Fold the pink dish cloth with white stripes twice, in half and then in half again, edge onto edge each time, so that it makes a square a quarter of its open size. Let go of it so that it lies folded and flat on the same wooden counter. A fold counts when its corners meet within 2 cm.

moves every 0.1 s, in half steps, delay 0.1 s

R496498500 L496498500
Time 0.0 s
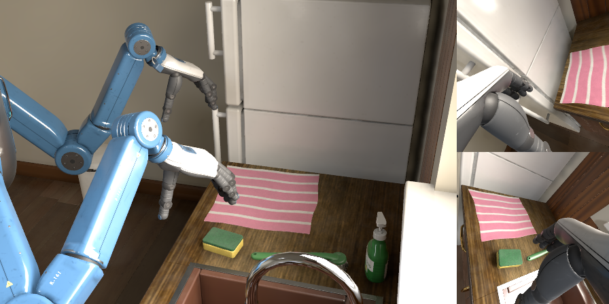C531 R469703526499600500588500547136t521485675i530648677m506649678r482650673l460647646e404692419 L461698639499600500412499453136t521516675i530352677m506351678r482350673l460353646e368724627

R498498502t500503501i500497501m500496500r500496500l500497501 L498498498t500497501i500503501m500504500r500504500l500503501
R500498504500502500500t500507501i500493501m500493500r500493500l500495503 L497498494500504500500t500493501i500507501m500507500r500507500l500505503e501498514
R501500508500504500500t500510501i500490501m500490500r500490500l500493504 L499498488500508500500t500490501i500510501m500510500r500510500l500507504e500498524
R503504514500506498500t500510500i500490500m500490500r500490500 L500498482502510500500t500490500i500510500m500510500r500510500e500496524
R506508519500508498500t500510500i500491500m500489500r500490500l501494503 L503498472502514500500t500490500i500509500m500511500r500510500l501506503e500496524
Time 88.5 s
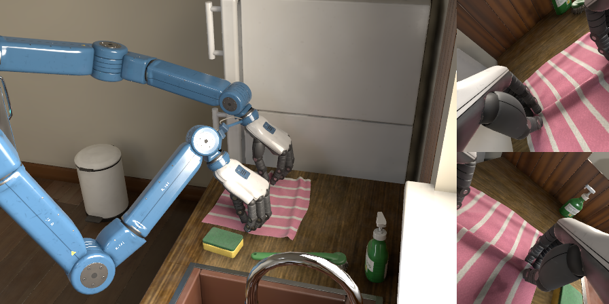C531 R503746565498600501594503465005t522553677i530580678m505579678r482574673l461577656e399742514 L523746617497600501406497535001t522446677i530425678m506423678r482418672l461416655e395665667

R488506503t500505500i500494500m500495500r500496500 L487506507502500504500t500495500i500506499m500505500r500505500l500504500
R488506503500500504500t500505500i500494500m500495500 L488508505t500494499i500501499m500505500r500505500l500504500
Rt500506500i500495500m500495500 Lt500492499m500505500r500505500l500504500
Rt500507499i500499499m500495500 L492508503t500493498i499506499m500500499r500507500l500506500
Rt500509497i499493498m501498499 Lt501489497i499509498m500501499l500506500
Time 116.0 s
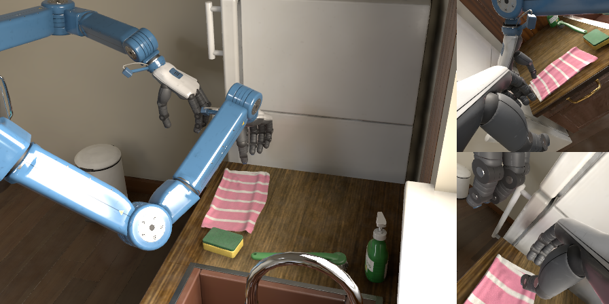C531 R503730626500600500519500598034t521539677i530594678m506594678r482595672l461598655e437715519 L456708639500600500404500530080t521484676i529383678m506383678r483382673l461380655e345645724

hold
hold
R498504500
R498516504
R499530508
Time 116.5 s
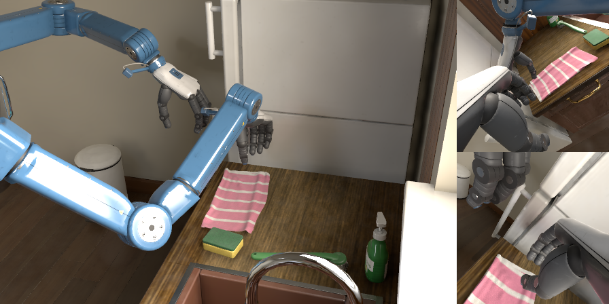C531 R503732626500600500519500598034t521539677i530594678m506594678r482595672l461598655e436715519 L456708639500600500405500530080t521484676i529383678m506383678r483382673l461380655e345645724

R499540512498498500500
R499548510
R500550504500498500500
R500546500
R498538498
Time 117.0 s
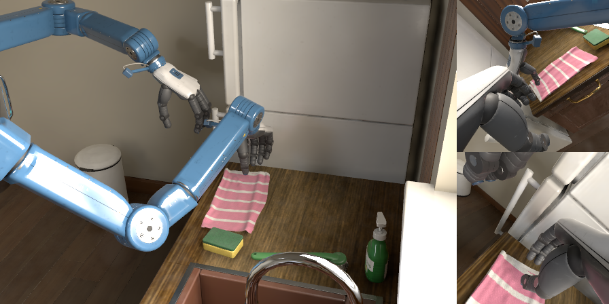C531 R503745629499600499518501598034t521539677i530594678m506594678r482595672l461598655e434718520 L456708639500600500405500530080t522484676i529383678m506383678r483382673l461380655e345645724

R498526498
R498516496
R498514496
R498512498
R498510498i501500500
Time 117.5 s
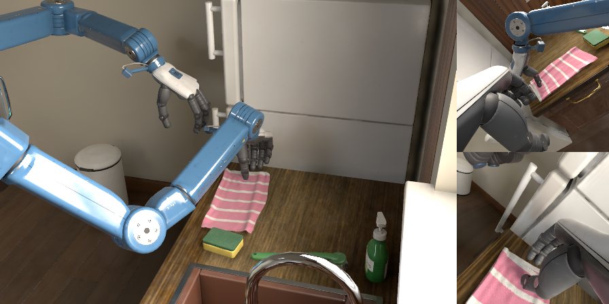C531 R503746629500600499518501598034t521539677i529594678m506594678r482595672l461598655e433718520 L456708639500600500404500530080t521484676i529383678m506383678r483382673l461380655e345645724

R498508498
hold
R496506496 L498496498
hold
hold
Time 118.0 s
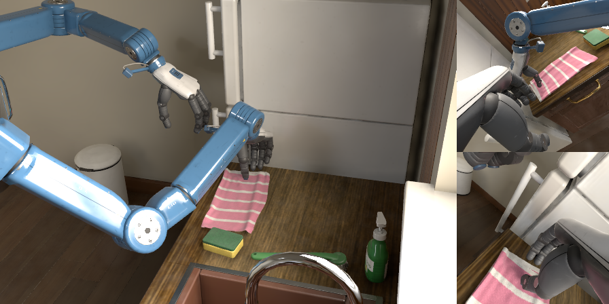C531 R503746629500600499518501598034t521539677i530594678m506594678r482595672l461598655e433718520 L456708639500600500405500530080t521484676i529383678m506383678r483382673l461380655e345645724

hold
R498506498500500500500
R498506498498500500500
Ri499500500
hold
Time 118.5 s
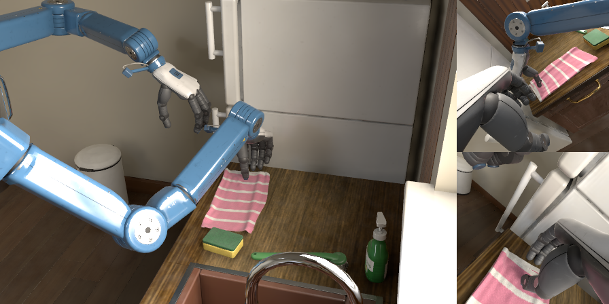C531 R503746629500600498518502598034t521538677i530594678m506594678r482595672l461598655e433718521 L456708639500600500405500530080t521484676i529383678m506383678r483382673l461380655e345645724

hold
hold
Rt501501499
Ri500501501
hold
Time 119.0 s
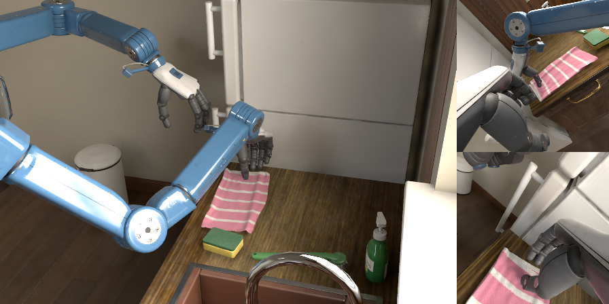C531 R503746629499600498518502598033t521539676i530593678m506594678r482595672l461598655e433718520 L456708639500600500405500530080t521484676i529383678m506383678r483382673l461380655e345645724

Rt501500500
Rt500500501i500502501
R498506496500500500500
R498506496502500500500
R498506496502500500500t500499500i500503500
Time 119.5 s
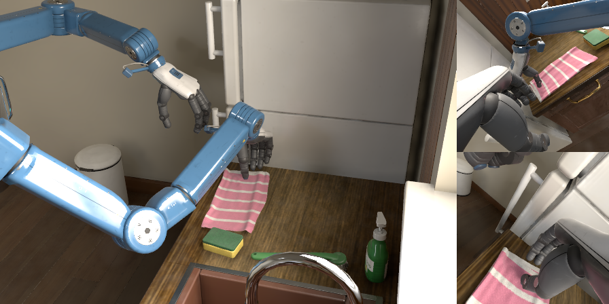C531 R503746629499600500518500598033t522540677i530593679m506594678r482595672l461598655e433718520 L456708639500600500405500530080t521484676i529383678m506383678r483382673l461380655e345645724

hold
hold
hold
hold
R498506496t499498500
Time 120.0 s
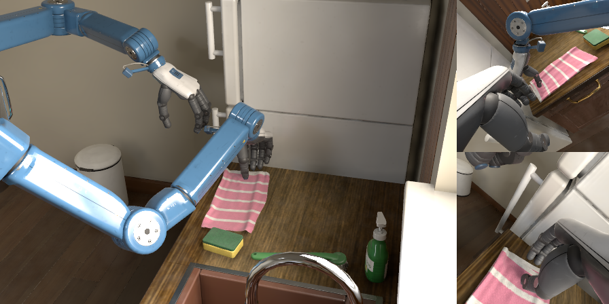C531 R503746629499600500518500598034t522540676i530595678m506594678r482595672l461598655e433719520 L456708639500600500405500530080t521484676i529383678m506383678r483382673l461380655e345645724

Rt499498501
hold
Ri501500500
Rt500497501i500499500
R498506498500500500500
